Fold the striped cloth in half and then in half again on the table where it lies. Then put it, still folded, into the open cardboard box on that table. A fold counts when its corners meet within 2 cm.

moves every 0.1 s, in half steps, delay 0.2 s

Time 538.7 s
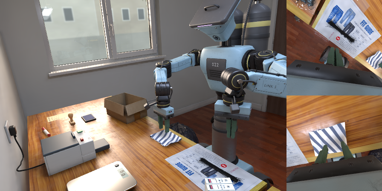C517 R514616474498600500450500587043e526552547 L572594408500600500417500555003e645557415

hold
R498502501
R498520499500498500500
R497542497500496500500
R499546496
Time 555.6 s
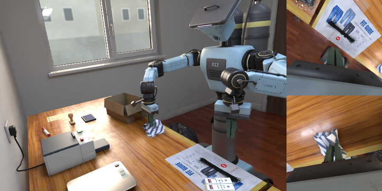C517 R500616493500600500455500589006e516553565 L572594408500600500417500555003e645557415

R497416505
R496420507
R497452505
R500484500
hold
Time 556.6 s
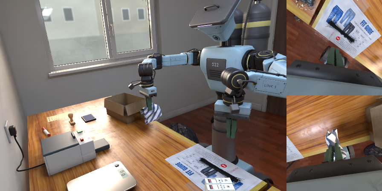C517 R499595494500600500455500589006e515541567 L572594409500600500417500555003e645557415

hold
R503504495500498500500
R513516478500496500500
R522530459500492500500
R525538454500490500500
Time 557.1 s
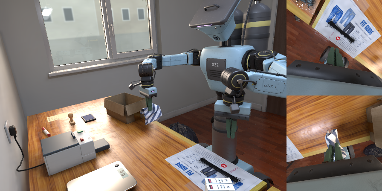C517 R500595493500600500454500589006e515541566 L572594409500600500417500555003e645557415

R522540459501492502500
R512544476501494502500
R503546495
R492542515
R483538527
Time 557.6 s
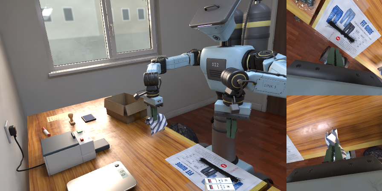C517 R505606483500600501448499586006e520546556 L572594408500600500417500555003e645557415

R480538532
R482538532
R481538530
R483538527
R487536522
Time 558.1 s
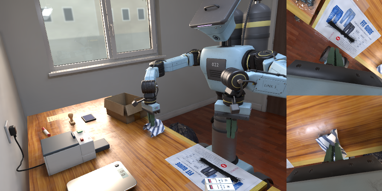C517 R500617491500600500448499586006e517552562 L572594408500600500417500555003e645557415

R493528512
R498516507500498500500
hold
hold
hold
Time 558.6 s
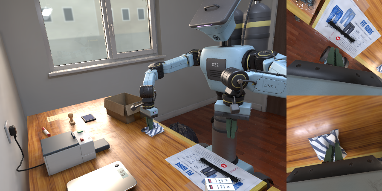C517 R498624495500600500448500585006e516556566 L572594409500600500417500555003e645557415

R500504500
R498508501500502500500
R498508501499502498508
R500504500
R500502500500500500500
hold
R500502500500500500508
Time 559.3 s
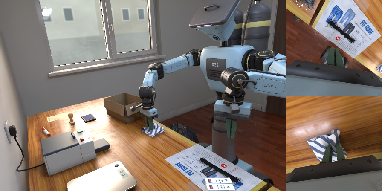C517 R498625495500600500448500586014e516556566 L572594409500600500417500555003e645557415

hold
R500504500
hold
R499504502500500500508
hold
hold
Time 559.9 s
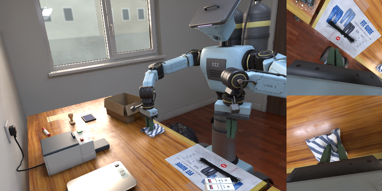C517 R498625495500600500448500586029e516556566 L572594409500600500417500555003e645557415

hold
R501504502500500500508
R499504502
hold
R500506500
R500506500500500500508
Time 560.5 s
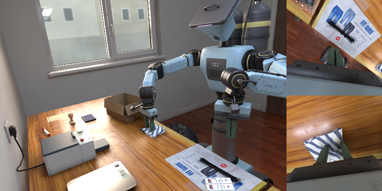C517 R498625495500600500448500586038e516556567 L572594409500600500417500555003e645557415

R499504502
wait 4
R499506502
hold
hold
R498480501
R496460501502500501500
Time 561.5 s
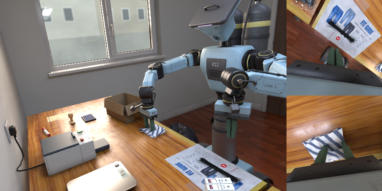C517 R497625495500600499448501586046e516556567 L572594409500600500417500555003e645557415

R504446499
R515448502502500499504
R530460511
R544478519
R549496520
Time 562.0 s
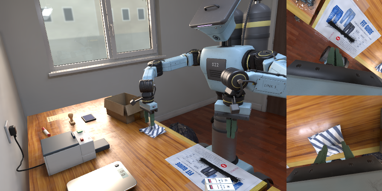C517 R499615496500600501448499585047e515551568 L572594408500600500417500555003e645557415

R544510517
R526512512
hold
R500500500500500500503
hold
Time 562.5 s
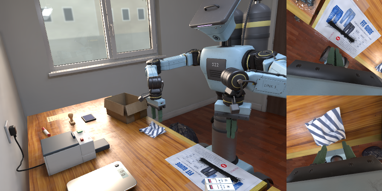C517 R509614500500600501448499586050e513550574 L572594408500600500417500555003e645557415

R502500499500498500495
hold
R500500500500500500500
hold
hold
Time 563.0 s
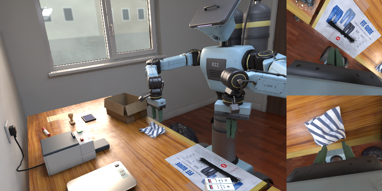C517 R509614500500600501448499585048e513550574 L572594408500600500417500555003e645557415

R506516498498496499507
R510534497495492495500
R506538498495492497500
R499532498498496499500
R495526497
R493520496
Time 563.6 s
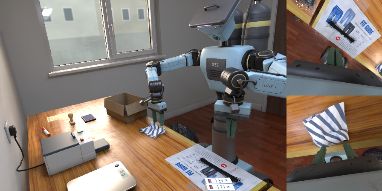C517 R511620500501600498444503583055e513553575 L572594409500600500417500555003e645557415

R493512496
R498504499
hold
hold
hold
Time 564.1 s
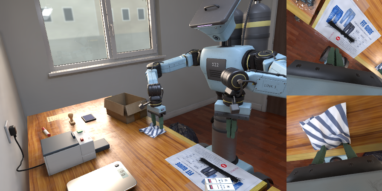C517 R509624499502600498444503583055e513556574 L572594408500600500417500555003e645557415

R500508500
R500516500
R500516500
R501512502
R501510502500500500500
hold
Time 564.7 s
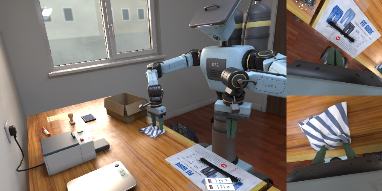C517 R509625499501600498444503583055e513557573 L572594409500600500417500555003e645557415

hold
R500508500499500498506
R501508498
R503506497502502499506
R503506495
R503506495500504500506
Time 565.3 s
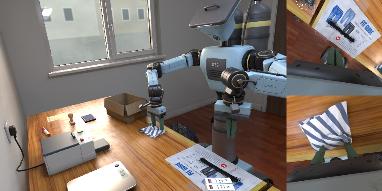C517 R509625499501600497444503583061e513557573 L572594409500600500417500555003e645557415

R505506495
R505508495499502498506
R505508495499502498500
R503508495502504499505
R505506495
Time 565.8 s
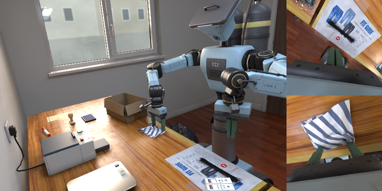C517 R510625497501600498446502584078e514557572 L572594409500600500417500555003e645557415

R505506495499502498500
hold
hold
hold
R500492500499498498500
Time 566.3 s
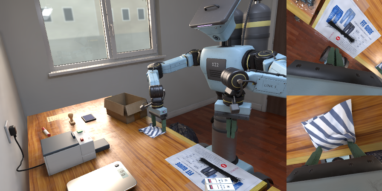C517 R511625496500600499448501585083e515557570 L572594409500600500417500555003e645557415

R500486500498496499490
R501486504498496499500
R501490512499496498478
R501492518499498498500
R501498518
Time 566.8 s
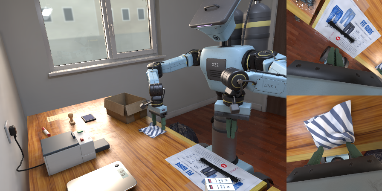C517 R511623497501600498446502584066e514556571 L572594409500600500417500555003e645557415

R499506513
R497514505
hold
R500504500500500500503
R500500500500500500497
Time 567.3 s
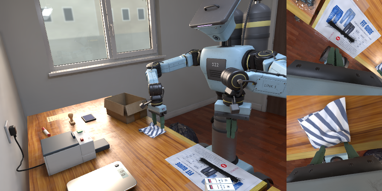C517 R511624500502600498445503584061e513556575 L572594408500600500417500555003e645557415

hold
hold
hold
R501504502
R502512501501500502500
R503514503501500502504
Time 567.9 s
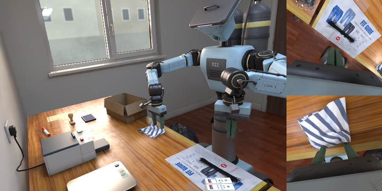C517 R511624500502600498445503584058e513556575 L572594408500600500417500555003e645557415

R502510501
R501510502
R501510502500500500497
R500506500
R501502498502502499500
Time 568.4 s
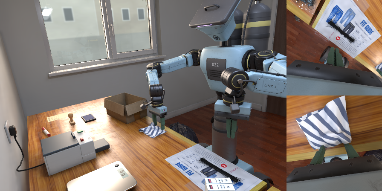C517 R511625500501600498445502584062e513557575 L572594409500600500417500555003e645557415

R501502498502504499515
R503504495500504500507
R503506495500504500509
R503506495
R501506496502502499505
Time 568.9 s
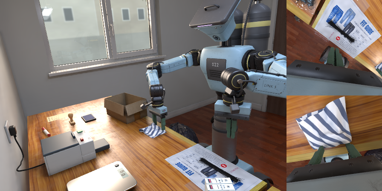C517 R511625499500600498447502585069e513557574 L572594409500600500417500555003e645557415

R501506496502504499500
R501506496
hold
hold
hold
